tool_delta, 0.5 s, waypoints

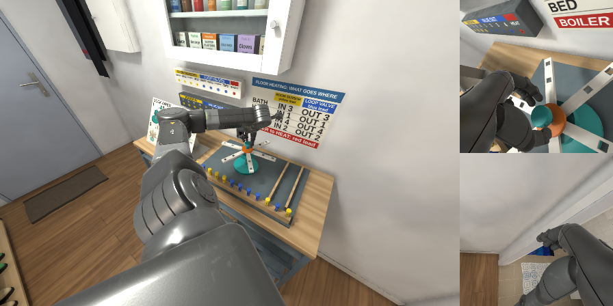R 573 27 -12, -1 100 0, 90 1 43, 96, tips 15 -12 123, 21 106 124, 4 106 125, -13 107 122, -28 104 102. L 91 461 620, 1 100 0, 38 0 -92, 42, tips 15 -18 124, 24 -75 125, 7 -75 126, -10 -40 66, -22 -39 60. Base. Head 65 40. Camera 637, 0 65 76, 100 0 0

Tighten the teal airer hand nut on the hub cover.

R500500500500500500500 L500501502501499443484t500492500i500509500m500511500r500500500l501500500 B500499500
